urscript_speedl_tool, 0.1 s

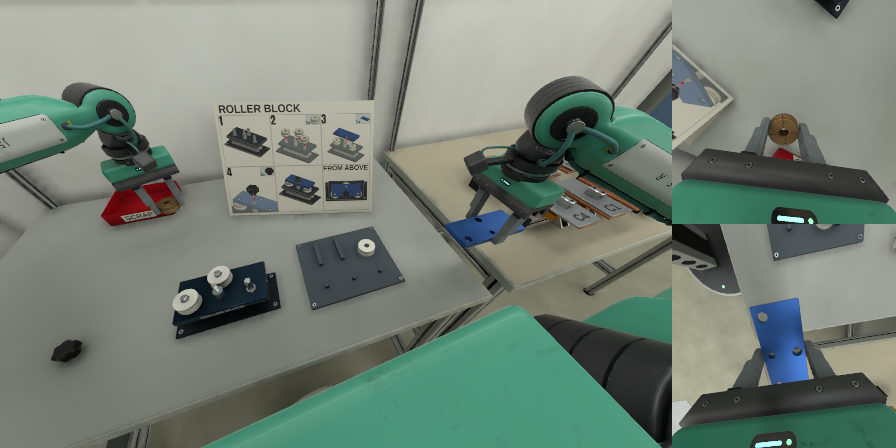R 293 316 303, 0 100 0, -31 0 95, 59. L -395 344 399, 0 100 -1, -77 0 -64, 41. Base. Camera 463, 0 72 70, 100 0 0

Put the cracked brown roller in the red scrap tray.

speedl(in_tool([0.000, 0.000, 0.000, 0.00, 0.00, 0.00]), a=5) # right
rq_move(142) # right
speedl(in_tool([-0.239, 0.034, 0.016, 0.00, 0.01, -0.32]), a=5) # left
rq_move(183) # left
set_base([0.000, 0.000, 0.00])
